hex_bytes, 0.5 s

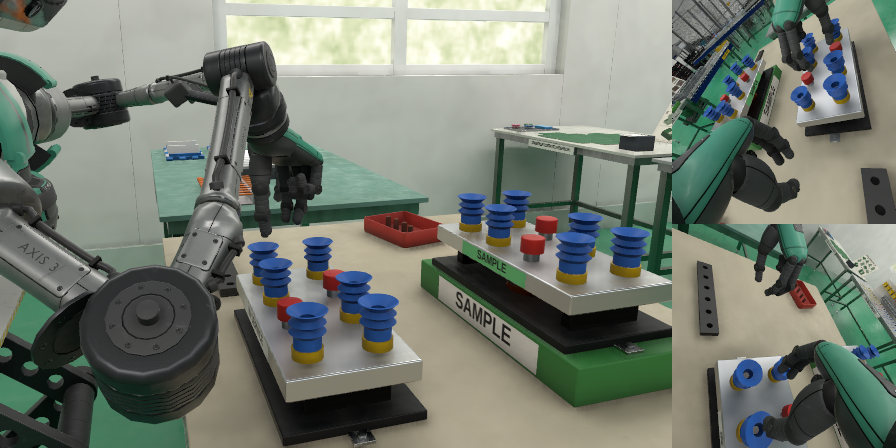R -76 201 777, 0 100 0, 39 0 92, 56, tips 15 11 124, 24 82 125, 7 83 125, -10 40 65, -22 40 59. L -106 208 998, 4 100 -5, -74 6 67, 24, tips 15 -27 124, 24 -66 125, 6 -66 125, -10 -40 66, -22 -39 59. Base. Camera 373, 0 26 97, 100 0 0

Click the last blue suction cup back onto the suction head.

35954D6A580A815B6669A80080080080080080080080080080080080080A7F4807800800800800800800BF2800800800800800800800800800800800800800800800800800800
